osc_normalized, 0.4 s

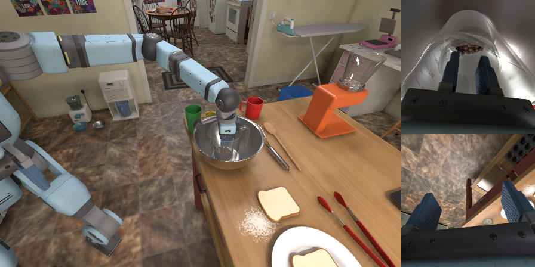R 510 32 358, 0 0 -100, 0 100 0, 94. L 628 553 104, 3 3 -100, -50 87 1, 28. Camera 804 63 592, -37 65 -66, 87 49 -1

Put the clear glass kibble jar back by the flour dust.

[0.000, 0.000, 0.000, 0.000, 0.000, 0.000, -1.00, 0.000, 0.000, 0.000, 0.000, 0.000, 0.000, -0.18]
